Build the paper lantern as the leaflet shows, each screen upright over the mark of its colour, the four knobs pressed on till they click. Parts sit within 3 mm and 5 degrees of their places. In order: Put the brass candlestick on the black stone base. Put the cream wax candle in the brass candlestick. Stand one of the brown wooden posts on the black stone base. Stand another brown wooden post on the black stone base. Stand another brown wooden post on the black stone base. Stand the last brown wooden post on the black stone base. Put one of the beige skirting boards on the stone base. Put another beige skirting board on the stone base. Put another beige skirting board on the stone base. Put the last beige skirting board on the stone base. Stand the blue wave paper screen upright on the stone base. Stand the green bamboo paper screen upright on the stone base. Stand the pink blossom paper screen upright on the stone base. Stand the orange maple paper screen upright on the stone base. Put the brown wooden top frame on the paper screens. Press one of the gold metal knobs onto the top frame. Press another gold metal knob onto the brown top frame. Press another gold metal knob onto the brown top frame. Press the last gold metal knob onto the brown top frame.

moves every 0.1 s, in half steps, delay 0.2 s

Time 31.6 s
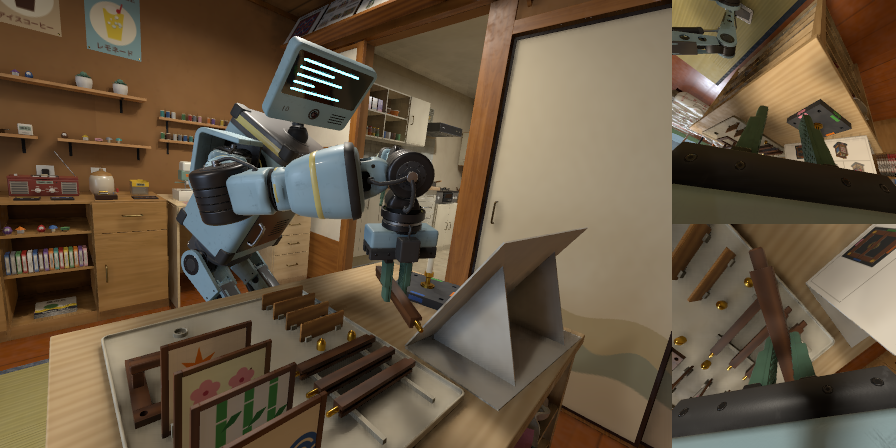C511 R529556374505599511597492523017e452518381 L551537533481587454596506473040e541511630

R498474576506418483500 L479464393454560465500e537518436
R498474576504418482500e498498499 L479464393454558460500e534518432
R496472575504420479500 L480464394452554456500e530522427
R497470573503422476500 L480462394450552455500e526526427
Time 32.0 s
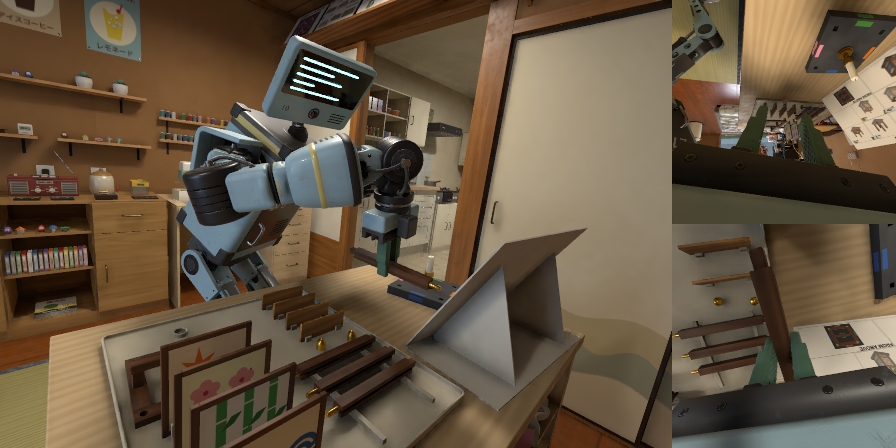C511 R528550391508598519564481574017e451519381 L546529510475574438570469435040e550515616

R496472575503422476500 L480462394449548453500e523528420
R496472575501422475500 L480464394449544450500e518530417
R496472575500420474500 L479466396449540450500e513530417
R498472576501420472500 L479472400454532453500
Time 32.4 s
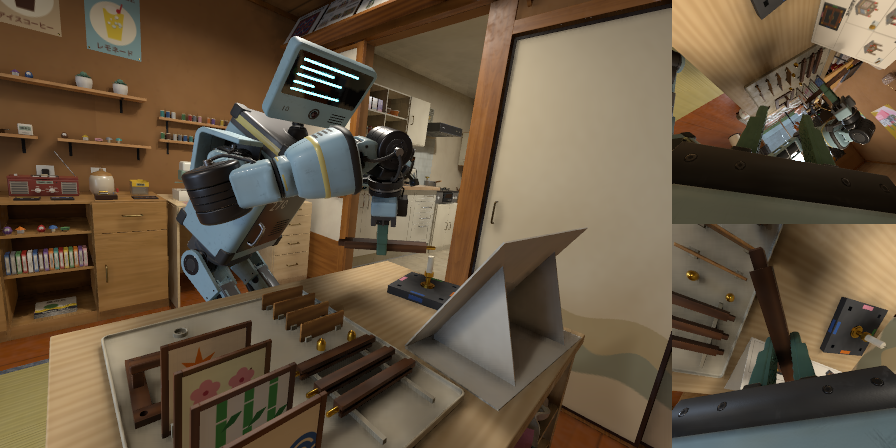C511 R528544407511596526507473596017e451518381 L542521487469558425525428435040e556520599

R499472574501422472500 L481492423471518471500
R497472573500424469500 L485508448487506487500
R497474573498426468500 L492510474
R497474571498430468500e523500509 L498506492500500500500
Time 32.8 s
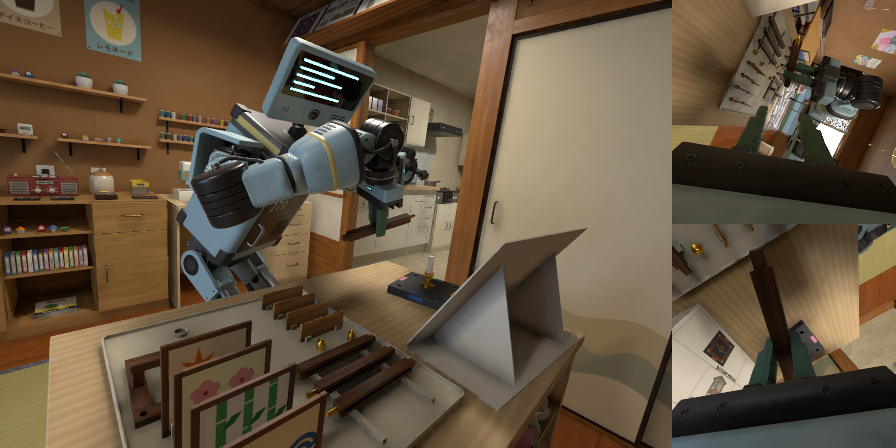C511 R527538423513594532447479582017e455519382 L537515466466543417486410459040e558526582

R497480555498444476500e519498507
R499486537499462483500e513500506
R498494518501482491500
hold
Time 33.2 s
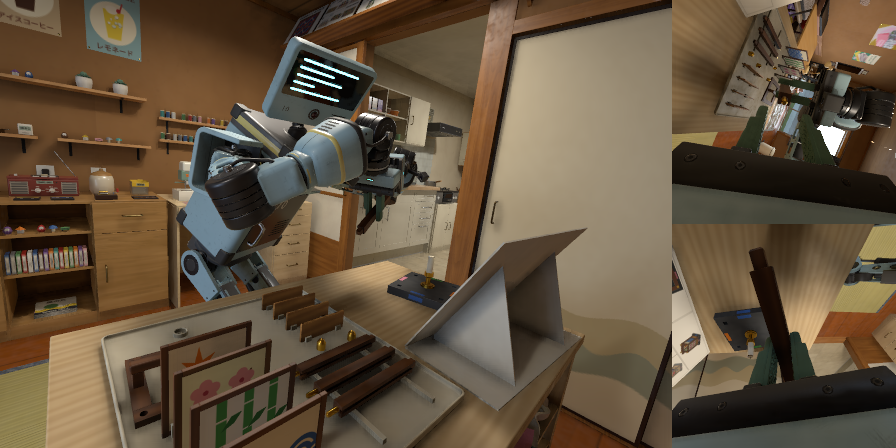C511 R527533438516591538411497545017e460520384 L536517463466542416484409461040e558527579

R500500500500500500500
hold
R500500500 L498500499
L488506488
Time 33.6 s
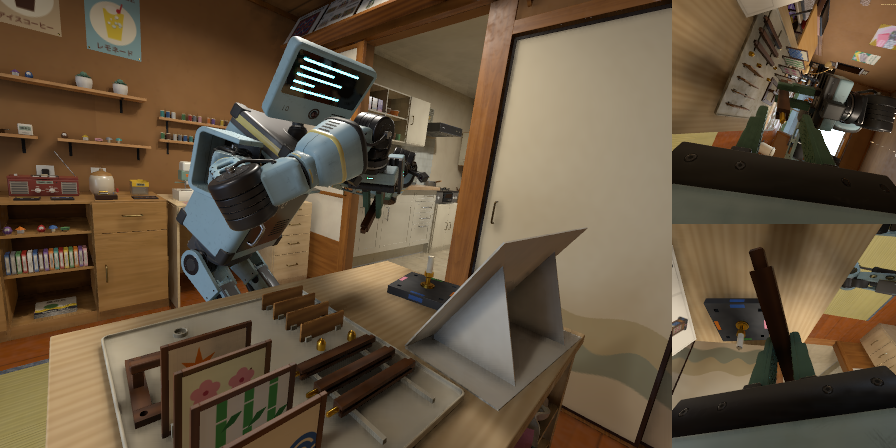C511 R527532440516590539407500538017e460520384 L536517463466542416484409461040e558527579

L477512477499498497500
L475518464
L478520459
L485520460
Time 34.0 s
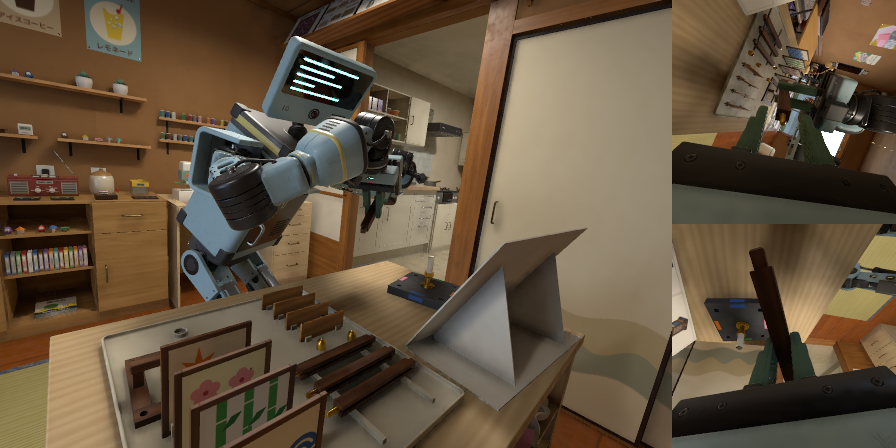C511 R527532440516591539407500538017e461520384 L533518460467542416484409461040e558527577

L488516469
L494510482
hold
hold
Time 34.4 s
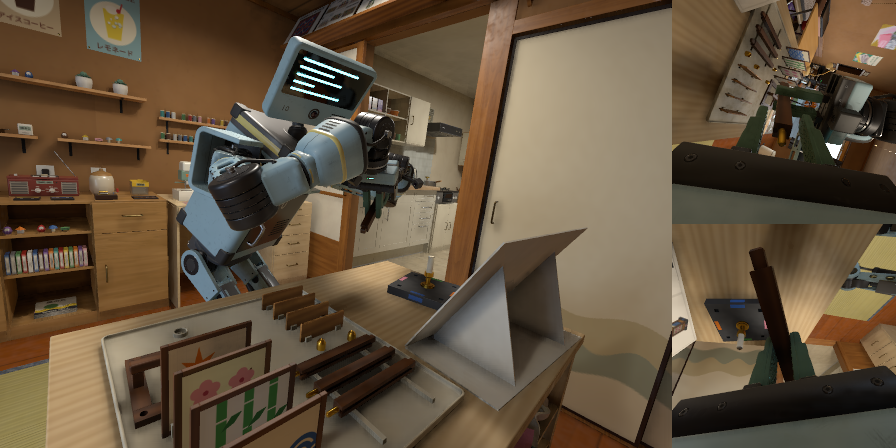C511 R527532440516591539407500538017e461520384 L530522452467542416484409461040e557529570

L499500502500500500460
hold
L500500500
hold
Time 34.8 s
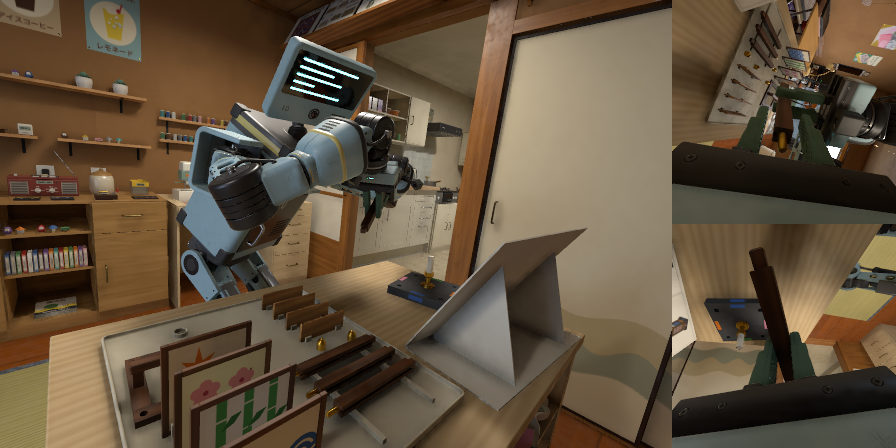C511 R527532440516591539407500538017e461520384 L529523451467542416484409461032e557529569

hold
hold
R500500500500500500519
hold
hold
